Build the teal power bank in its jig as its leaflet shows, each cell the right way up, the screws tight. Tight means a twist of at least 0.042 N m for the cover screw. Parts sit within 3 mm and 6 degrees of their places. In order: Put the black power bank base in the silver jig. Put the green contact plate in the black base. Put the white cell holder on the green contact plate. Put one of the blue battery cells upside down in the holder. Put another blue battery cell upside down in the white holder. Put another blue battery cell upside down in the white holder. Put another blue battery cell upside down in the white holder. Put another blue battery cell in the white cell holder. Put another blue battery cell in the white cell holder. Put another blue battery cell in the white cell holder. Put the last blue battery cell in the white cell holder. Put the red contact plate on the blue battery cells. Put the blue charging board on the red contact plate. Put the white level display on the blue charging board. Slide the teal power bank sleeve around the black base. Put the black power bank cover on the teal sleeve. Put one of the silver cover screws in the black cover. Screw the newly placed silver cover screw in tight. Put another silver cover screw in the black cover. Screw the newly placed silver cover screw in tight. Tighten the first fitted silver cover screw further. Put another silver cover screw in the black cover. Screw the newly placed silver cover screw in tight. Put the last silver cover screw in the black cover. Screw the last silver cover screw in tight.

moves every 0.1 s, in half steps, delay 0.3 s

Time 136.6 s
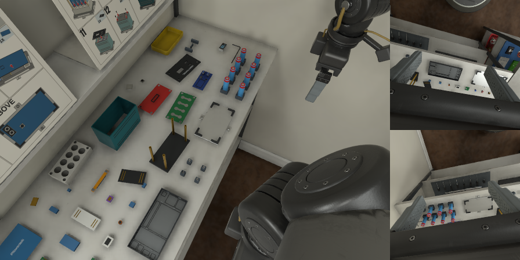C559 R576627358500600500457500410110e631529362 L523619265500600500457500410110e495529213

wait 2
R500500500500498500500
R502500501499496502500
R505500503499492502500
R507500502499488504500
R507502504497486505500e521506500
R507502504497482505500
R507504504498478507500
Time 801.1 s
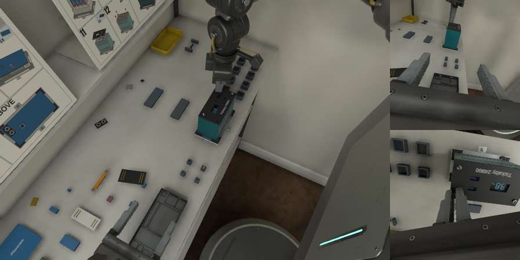C559 R522659379500600501482501402006e570578411 L481652287546514588589500454084e448602174

R500500500500500500514
R500500500500500500507
hold
hold
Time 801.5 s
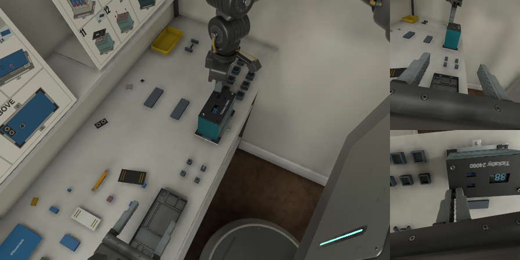C559 R522659379499600501468501405006e570578411 L481652287546514588589500454084e448602174

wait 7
R500500500500486500500
R500500500500462500500
R502500499500444500500
R502500499500436500500
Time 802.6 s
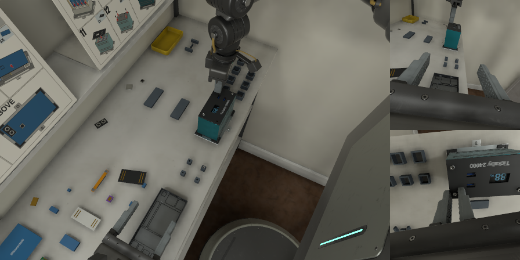C559 R522659379499600501468501405013e570578411 L481652287546514588589500454084e448602174

R500500500502434499500
R500500500502436499500
R500500500500436500500
R501500502500436500500
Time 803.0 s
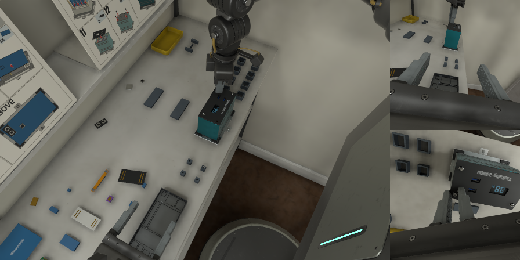C559 R522659379499600501502501400013e570578411 L481652287546514588589500454084e448602174

R501500502502436499500
R501500502502436499500
R500500500499436498500
R500500500499436498500
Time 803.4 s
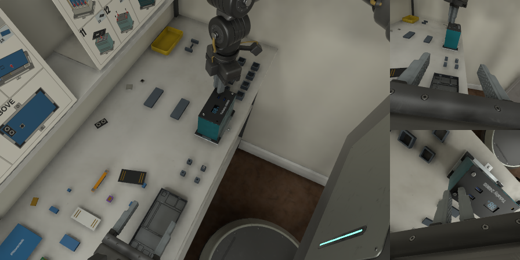C559 R521659379499600501547501412013e571578411 L481652287546514588589500454084e448602174

R500500500500436500500
R502498499500436500500
R502498499500438500500
R502500499502436499500
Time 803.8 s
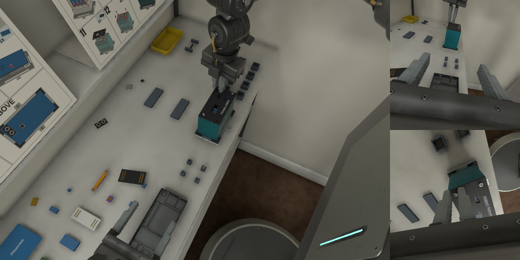C559 R521659380499600500582501443013e570578411 L481652287546514588589500454084e448602174

R500500500502436499500
R500500500500436500500
R500500500500436500500
R502500499500438500500
